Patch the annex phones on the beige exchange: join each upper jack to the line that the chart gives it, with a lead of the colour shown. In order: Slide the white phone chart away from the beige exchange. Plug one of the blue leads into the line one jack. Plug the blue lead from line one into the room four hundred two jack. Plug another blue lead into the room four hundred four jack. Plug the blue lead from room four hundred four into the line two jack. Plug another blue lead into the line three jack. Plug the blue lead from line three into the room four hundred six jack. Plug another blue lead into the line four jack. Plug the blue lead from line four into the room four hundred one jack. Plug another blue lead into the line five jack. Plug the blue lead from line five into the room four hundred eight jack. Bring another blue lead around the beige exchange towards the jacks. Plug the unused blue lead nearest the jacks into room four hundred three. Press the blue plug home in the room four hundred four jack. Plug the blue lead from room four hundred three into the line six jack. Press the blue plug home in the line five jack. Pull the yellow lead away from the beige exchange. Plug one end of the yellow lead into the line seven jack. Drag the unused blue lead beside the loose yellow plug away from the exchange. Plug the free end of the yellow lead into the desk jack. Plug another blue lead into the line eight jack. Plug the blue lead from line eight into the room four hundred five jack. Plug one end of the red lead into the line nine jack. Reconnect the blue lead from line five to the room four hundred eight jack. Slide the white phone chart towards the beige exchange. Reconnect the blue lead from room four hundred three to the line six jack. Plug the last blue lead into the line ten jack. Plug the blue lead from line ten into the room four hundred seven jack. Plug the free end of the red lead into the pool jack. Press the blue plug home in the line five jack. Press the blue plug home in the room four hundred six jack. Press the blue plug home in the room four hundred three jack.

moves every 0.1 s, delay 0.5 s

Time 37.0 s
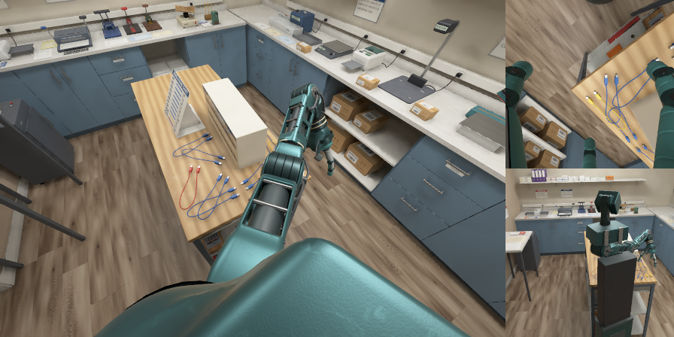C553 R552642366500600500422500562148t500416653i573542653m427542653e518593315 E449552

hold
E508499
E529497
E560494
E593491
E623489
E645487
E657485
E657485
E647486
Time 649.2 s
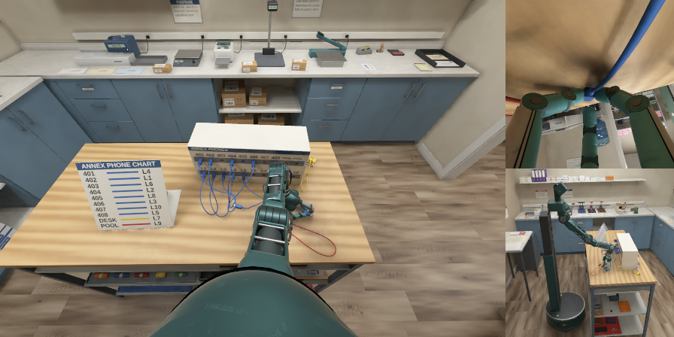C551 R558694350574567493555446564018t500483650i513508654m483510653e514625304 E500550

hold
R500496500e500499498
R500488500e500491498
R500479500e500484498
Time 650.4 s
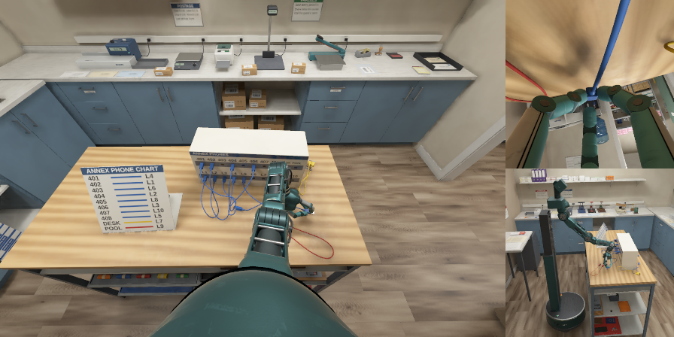C551 R558692350574567493555446564017t500488653i516509655m483510653e513626303 E500550

R501496500500497498500
R502492501501494496500
R503488500502491493500
R504484498504489491500
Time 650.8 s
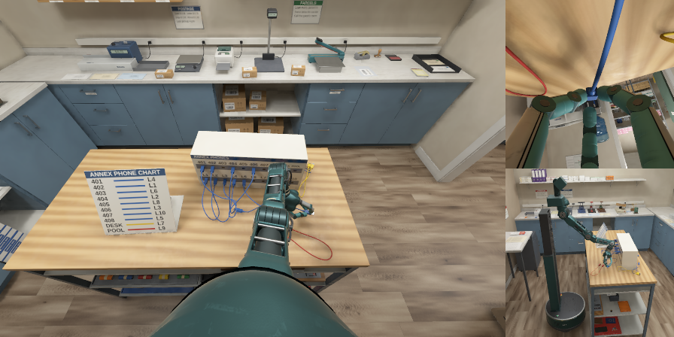C551 R558694350574567493555446564017t500488653i516509655m483510653e513625303 E500550

R504482495504488490500
R504480493504488490500
R505478489504488490500
R507477486503488489500
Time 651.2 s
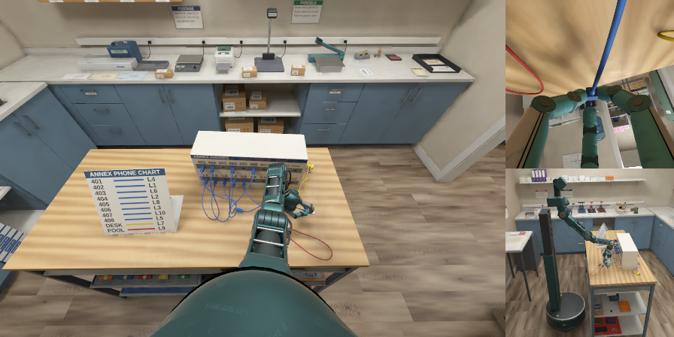C551 R558692350576565497551444566017t500488653i516509655m483510653e512628301 E500550

R508477486503489488500
R508477488503488488500
R508478492503487489500
R508479493502487489500
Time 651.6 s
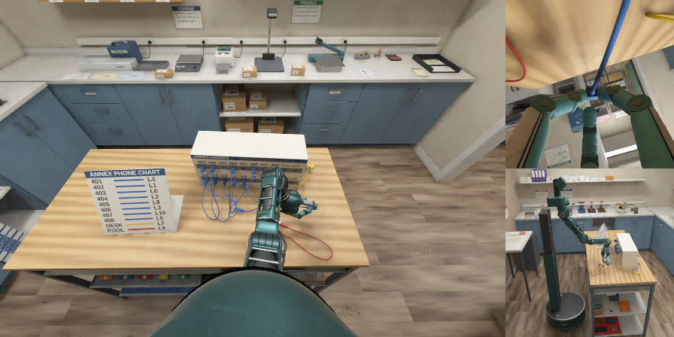C551 R560685350583555513532435569017t500488653i516509655m483510653e509638289 E500550

R506478495502486489500
R505477495502485489500
R504476494502485488500
R504476492501484488500
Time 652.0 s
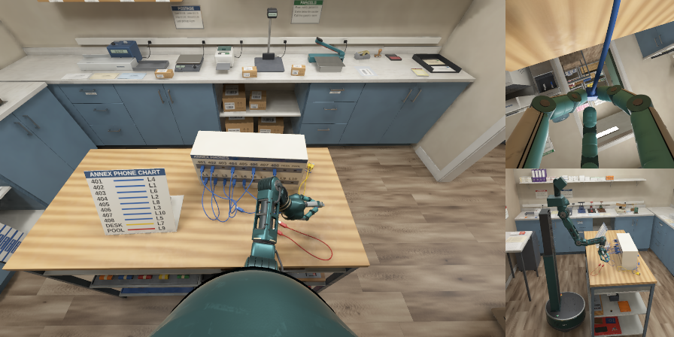C551 R563674345587541529511428569017t500488653i516509655m483510653e507646275 E500550

R503474491500482488500
R504472489499481488500
R502470493500482489500
R498471500501485488500
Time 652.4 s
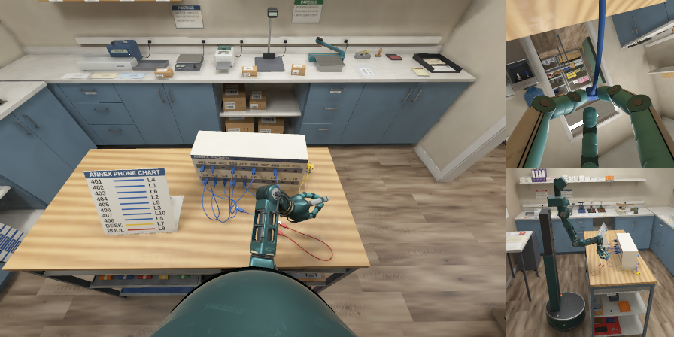C551 R565665345586526543491425565017t500488653i516509655m483510653e506649266 E500550

R496473504501487487500
R497473504501489487500
R499472500502490487500
R500471497504491487500
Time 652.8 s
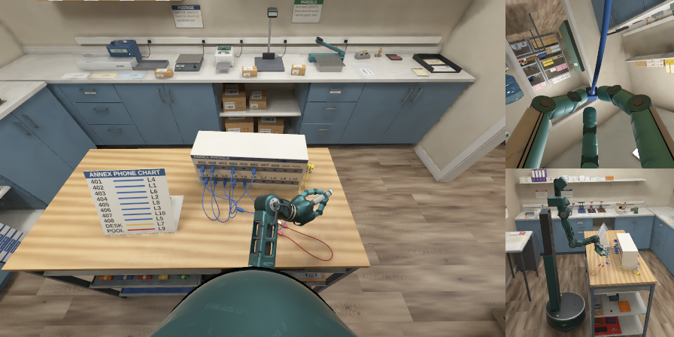C551 R565654344581511558467426559017t500488653i516509655m483510653e505651258 E500550

R500470496505492487500
R499471498505493489500
R497478501504494492500
R497486502503496495500
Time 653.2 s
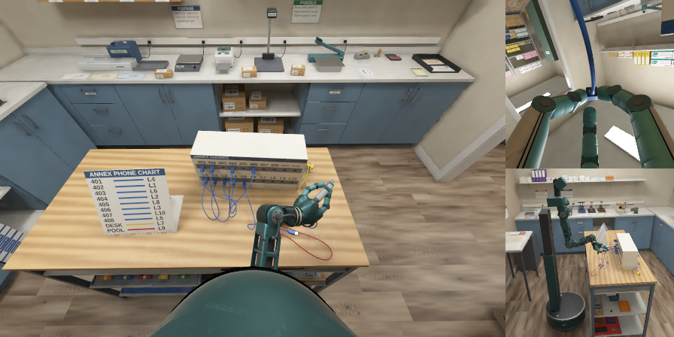C551 R564642344569497572445433550017t500488653i516509655m483510653e504652250 E500550

R498494501
R500497499501500499500
hold
hold
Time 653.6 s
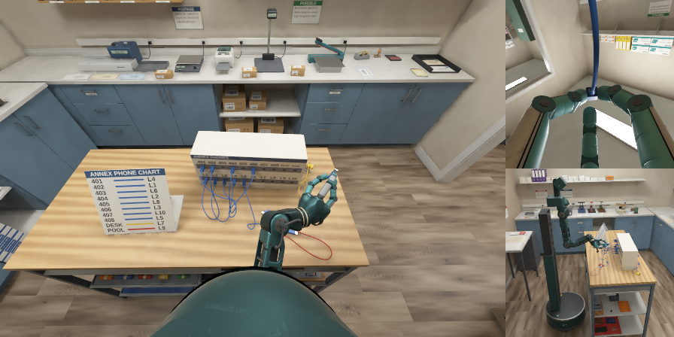C551 R563629345559481579429442539017t500488653i516509655m483510653e503653246 E500550

hold
hold
hold
hold
